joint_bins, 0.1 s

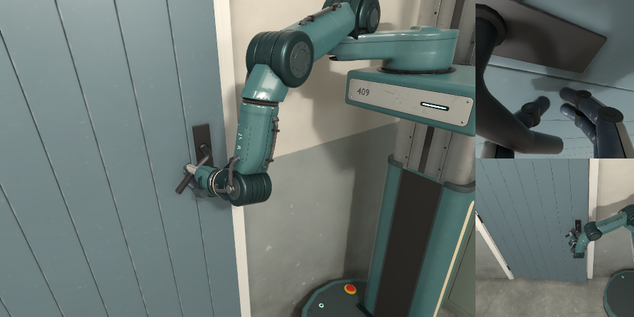R joints 43 -60 94 70 -81 74 -37, 524 -214 957, 21 -93 -30, -41 20 -89, 9, tips 0 -12 122, 10 11 123, -10 11 123. Torso joints 869. Camera 685 402 1296, -39 -82 -43, -89 45 -6

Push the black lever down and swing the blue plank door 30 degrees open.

124 127 129 120 132 129 135 9 128 129 128 128 128 128 128 128 128 130
